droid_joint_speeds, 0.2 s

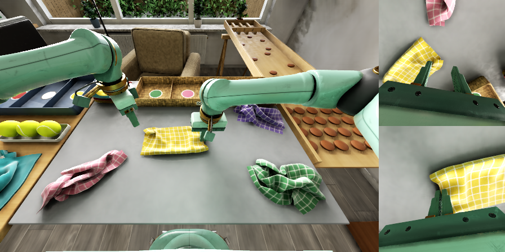R joints 107 25 -102 106 115 -88 102, 485 -55 790, -1 8 -100, -9 99 8, 3. L joints 108 46 -86 111 131 -116 52, 507 197 882, 0 0 -100, 78 62 1, 46. Torso joints 181. Base. Head 0 52. Camera 215 0 1206, 62 0 -78, 0 -100 0

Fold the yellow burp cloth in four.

[0.24, -0.13, -0.01, -0.01, 0.27, -0.18, 0.15, 0.99, 0.01, 0.01, 0.00, 0.03, 0.00, 0.00, 0.01, 0.58, 0.000, 0.000, 0.000, 0.00, 0.00, 0.00]
